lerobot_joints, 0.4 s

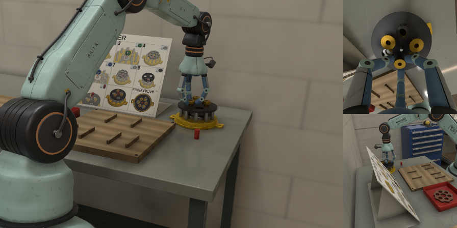R joints 37 30 70 7 71 131, 464 -338 86, 0 0 -100, -98 -19 0, 29, tips 0 -23 146, 19 10 146, -18 14 146. Torso joints 154. Base. Camera -703 -244 409, 95 -3 -31, -1 -100 6
{"j1.pos": 36.6, "j2.pos": 29.9, "j3.pos": 70.2, "j4.pos": 7.0, "j5.pos": 70.7, "j6.pos": 130.6, "grip.pos": 20, "thumb_x.pos": 0.0, "thumb_y.pos": -22.6, "thumb_z.pos": 145.9, "index_x.pos": 19.1, "index_y.pos": 9.7, "index_z.pos": 146.1, "middle_x.pos": -18.0, "middle_y.pos": 14.0, "middle_z.pos": 145.9, "t1.pos": 153.5, "forward.pos": 0.0, "left.pos": 0.0, "turn_left.pos": 0.0}

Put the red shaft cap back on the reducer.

{"j1.pos": 37.0, "j2.pos": 28.7, "j3.pos": 67.8, "j4.pos": 6.9, "j5.pos": 74.3, "j6.pos": 130.6, "grip.pos": 20, "thumb_x.pos": 0.0, "thumb_y.pos": -22.1, "thumb_z.pos": 146.4, "index_x.pos": 16.6, "index_y.pos": 9.8, "index_z.pos": 146.1, "middle_x.pos": -18.2, "middle_y.pos": 10.6, "middle_z.pos": 145.9, "t1.pos": 153.6, "forward.pos": -0.1, "left.pos": -0.1, "turn_left.pos": 0.0}
